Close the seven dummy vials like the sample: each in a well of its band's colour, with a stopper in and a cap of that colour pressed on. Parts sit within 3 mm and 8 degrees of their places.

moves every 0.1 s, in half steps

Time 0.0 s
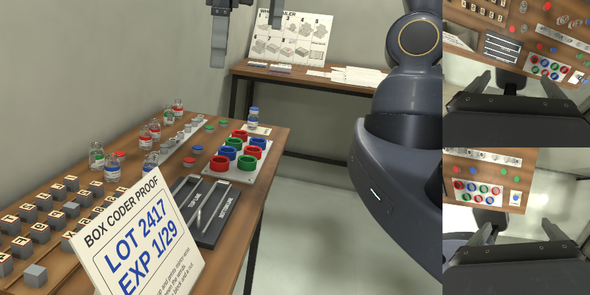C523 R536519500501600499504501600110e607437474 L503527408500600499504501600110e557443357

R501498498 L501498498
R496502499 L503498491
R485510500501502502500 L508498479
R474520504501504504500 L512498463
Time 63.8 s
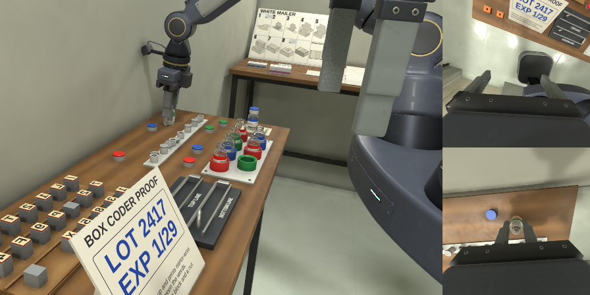C523 R473580497491600502527501596028e539473485 L529520326500600499504501600110e603439315

R502458501
R504448499
R505436494
R511432486
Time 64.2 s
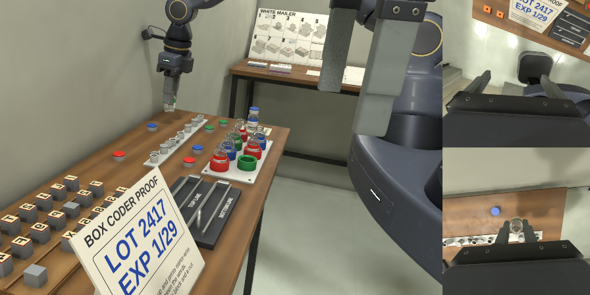C523 R473569496490600502527501596028e544467484 L529520326500600499504501600110e603439315

R525448465
R542474446
R553490434
R559496432
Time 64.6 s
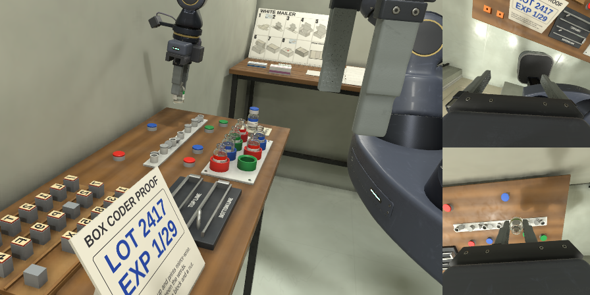C523 R481562486490599502527501596028e550457479 L529520326501600499504501600110e603439315

R558498435
R558498435
R556498435
R556498435
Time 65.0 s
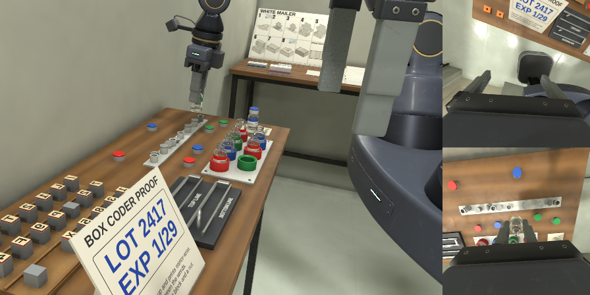C523 R493562471490599502527501596028e557450474 L529520326500600499504501600110e603439315

R556500435
R559500434
R559498434
R558498435
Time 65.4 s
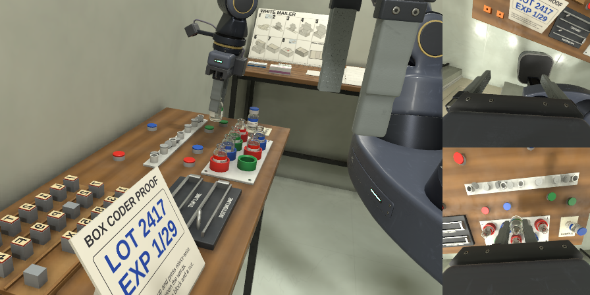C523 R505562457490599502527501596028e562445468 L529520326500600499504501600110e603439315

R554498436
R553500434
R549500439
R545502447
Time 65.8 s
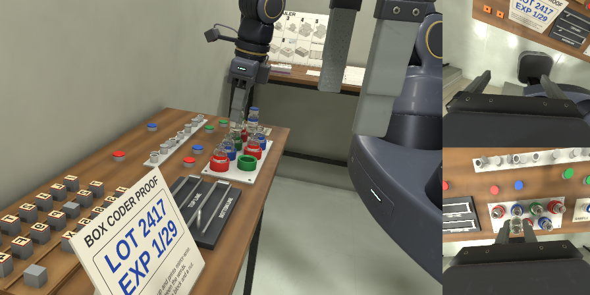C523 R516562443490599502527500596028e565442462 L529520326500600499504501600110e603439315

R535512458
R528526467
R515534481
R508536493
